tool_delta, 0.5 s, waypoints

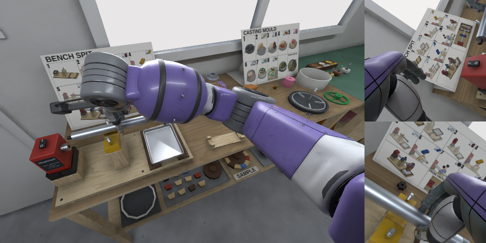R -183 323 307, -5 100 -1, -36 0 93, 18, tips 15 29 124, 24 62 125, 6 62 125, -10 42 56. L -465 241 195, -24 91 35, -35 26 -90, 89, tips 15 5 124, 21 -98 126, 4 -99 125, -13 -99 122. Base. Head -22 45. Camera 493, 0 71 70, 100 0 0

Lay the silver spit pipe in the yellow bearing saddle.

R500502513504500498485t503534485i497482493m499482492r500500500 L500500500i499500499r500500500
